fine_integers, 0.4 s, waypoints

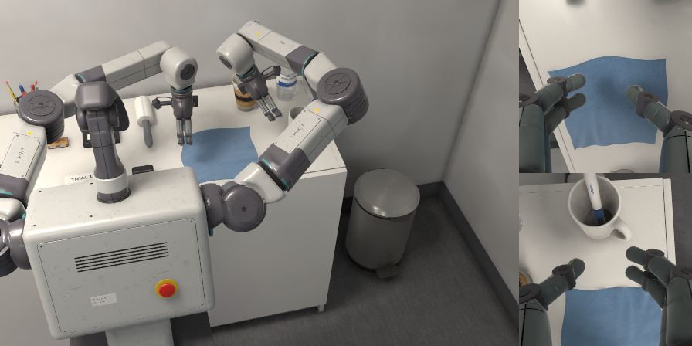R 571 -456 944, -1 -47 -88, -100 0 1, 43, tips 0 -31 146, 12 30 146, -12 30 147. L 562 -196 903, -2 1 -100, 99 -15 -2, 43, tips 0 31 146, 12 -29 146, -12 -29 146. Camera -777 -86 2104, 68 -17 -71, -23 -97 1
57104,-45551,94427,19488,-19455,4731,4345,0,-3097,14552,1151,2952,14647,-1152,2963,14653,56238,-19640,90280,-23657,-20369,136,4295,0,3109,14558,1152,-2895,14631,-1151,-2895,14631

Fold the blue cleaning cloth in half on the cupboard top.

56725,-40640,90545,21172,-21098,1933,4254,0,-3063,14546,1152,2939,14638,-1151,2961,14645,56355,-21260,87499,-22036,-22128,223,4400,0,3160,14551,1151,-2963,14639,-1151,-2964,14639
